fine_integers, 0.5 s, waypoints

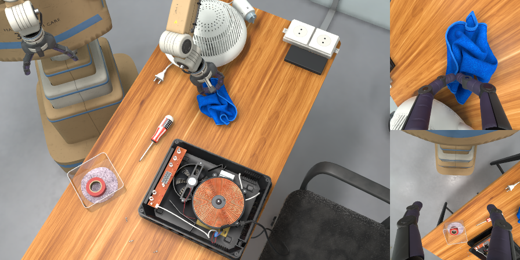R 284 5 261, 0 0 -100, 0 100 0, 126, tips 0 -74 146, 0 74 147. L 417 483 57, 7 35 -94, 20 -92 -33, 0, tips 0 9 144, 0 -6 144. Camera 1157 239 1488, -39 8 -92, 30 95 -4
28440,480,26117,-3,-31391,41,12610,0,-7438,14612,0,7362,14674,41677,48306,5653,-27802,-2599,-1434,0,0,907,14402,0,-567,14396

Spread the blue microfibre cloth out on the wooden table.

28400,454,26130,-5,-31405,26,12610,0,-7436,14613,0,7360,14675,42894,52113,12653,-29186,-3578,-2909,0,0,-787,13510,0,1782,12979
